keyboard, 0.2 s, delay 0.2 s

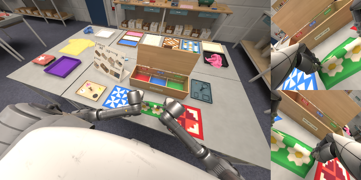R 230 661 296, -2 100 -4, 32 4 95, 0, tips 19 50 132, 27 54 136, 5 51 135, -11 51 132. L 38 661 360, -1 100 -4, -32 -4 -95, 0, tips 17 -41 135, 26 -55 136, 4 -54 135, -11 -52 132. Base. Head 20 54. Camera 743, 0 82 58, 100 0 0

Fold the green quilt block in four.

R> a3 r16 s9 k2 j1 L> a3 r16 s9 k1
